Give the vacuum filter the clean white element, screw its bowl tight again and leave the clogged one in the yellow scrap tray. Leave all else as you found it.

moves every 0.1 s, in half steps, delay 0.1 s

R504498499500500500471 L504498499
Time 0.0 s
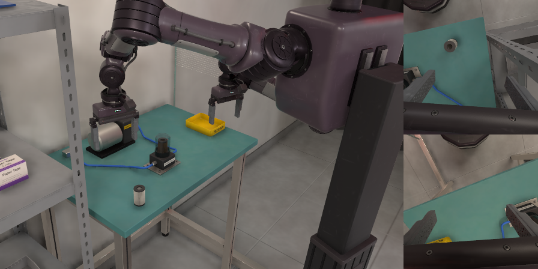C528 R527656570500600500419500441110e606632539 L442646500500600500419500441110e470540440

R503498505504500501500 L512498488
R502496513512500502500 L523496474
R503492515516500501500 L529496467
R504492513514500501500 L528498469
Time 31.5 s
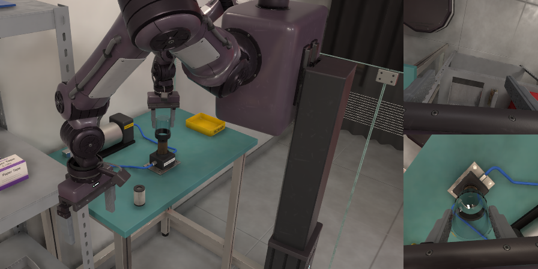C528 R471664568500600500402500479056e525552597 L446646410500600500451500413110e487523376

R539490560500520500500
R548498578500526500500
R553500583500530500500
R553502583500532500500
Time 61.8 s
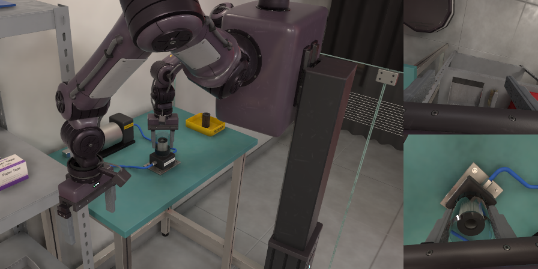C528 R470687568500600500402500482056e522570595 L446646410500600500451500413110e487523376

hold
hold
R504502501500540500500
R504502501500586500500
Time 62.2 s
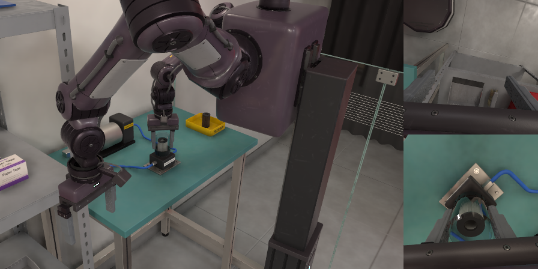C528 R470687568500600500402500482055e521570594 L446646410500600500451500413110e487523376

R504502501500606500500
R504502501500608500500
R504502501500610500500
R504502501500610500500
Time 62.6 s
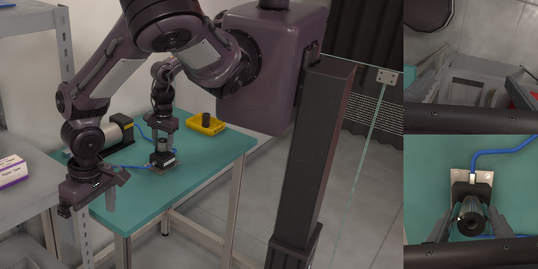C528 R470687568500600500418500557055e525576596 L446646410500600500451500413110e487523376

R504502501500610500500e510524500
R504502501500610500500
R504502501500608500500
R504502501500608500500
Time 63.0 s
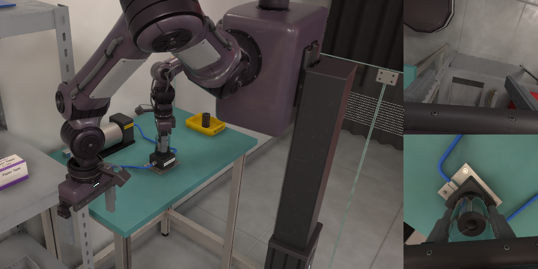C528 R470687568500600500487500599055e528581596 L446646410500600500451500413110e487523376

R504502501500608500500
R504502501500610500500
R504502501500610500500
R504502501500610500500
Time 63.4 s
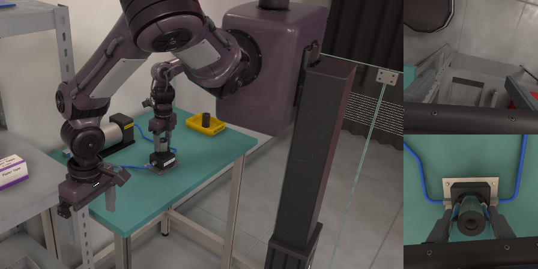C528 R470687568500600500563500577055e531587596 L446646410500600500451500413110e487523376

R504502501500610500500e505520495
R504502501500608500500
R502502500500608500500
R502502500500610500500
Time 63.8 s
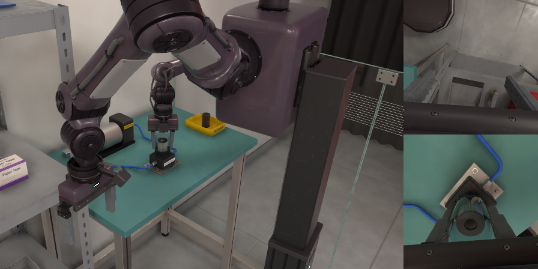C528 R470687568500600500600500506055e534591595 L446646410500600500451500413110e487523376

R502502500500610500500
R502502500500610500500
R502502500500608500500
R502502500500608500500e499504496
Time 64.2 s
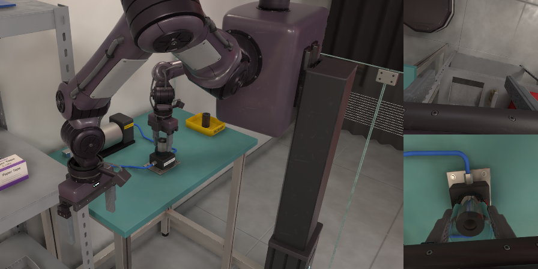C528 R470687568500600500572500431055e536597594 L446645410500600500451500413110e487523376

R502502500500610500500e496496499
R502502500500610500500e496496499
R502502500500608500500
R502502500500608500500e498504498
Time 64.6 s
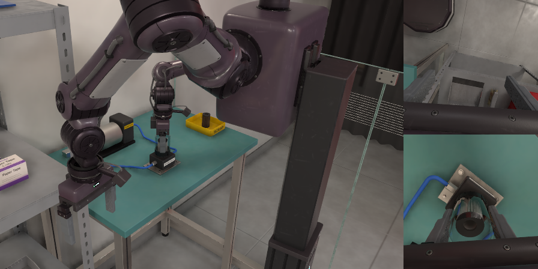C528 R470687568500600500498500400055e536597593 L446646410500600500451500413110e487523376

R502502500500608500500e496500499
R502502500500602500500
R502502500500564500500
hold
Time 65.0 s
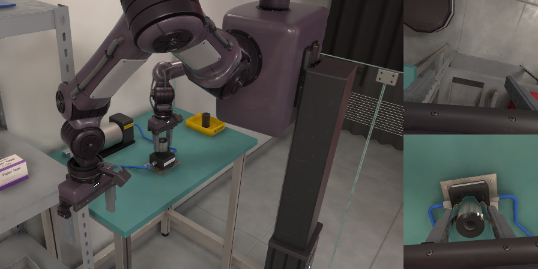C528 R470688568500600500430500428055e536598593 L446646410500600500451500413110e487523376

R502502500500504500500
hold
R502498500500500500500
hold
hold
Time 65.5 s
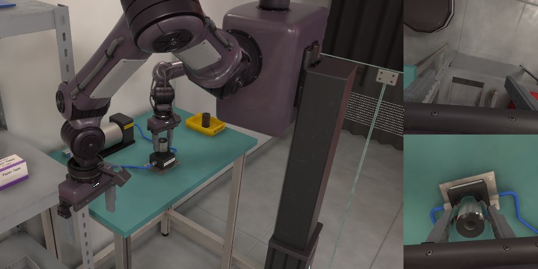C528 R470688568500600500428500431055e537599593 L446646410500600500451500413110e487523376

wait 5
R502498500500500500515
R502500500500500500513
R502502500500494500500
R502502500500454500500
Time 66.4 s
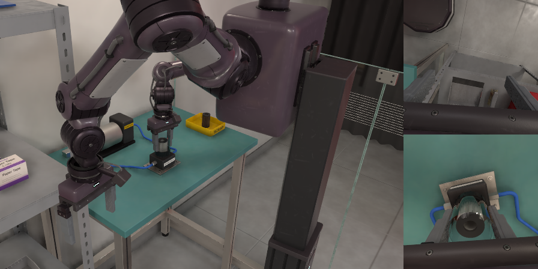C528 R470688568500600500428500430055e537599593 L446645410500600500451500413110e487523376

R502502500500410500500
R504500503500390500500
R504498501500386500500
R504498501500386500500e486474508
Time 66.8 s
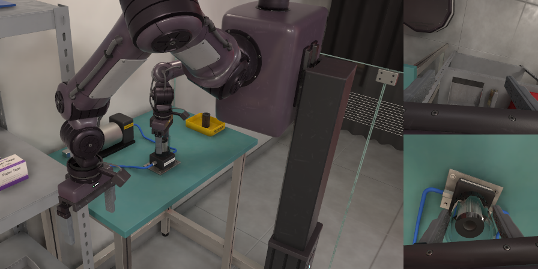C528 R470688568500600500488500401068e536596594 L446646410500600500451500413110e487523376

R504500501500386500500
R504498501500388500500
R502498500500388500500
R502500500500388500500e485474503
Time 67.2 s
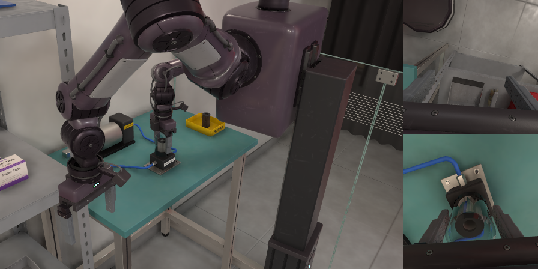C528 R470688568500600500568500427068e533591595 L446646410500600500451500413110e487523376

R502500500500386502500
R504498501500386500500
R504498501500388500500
R502498500500388500500
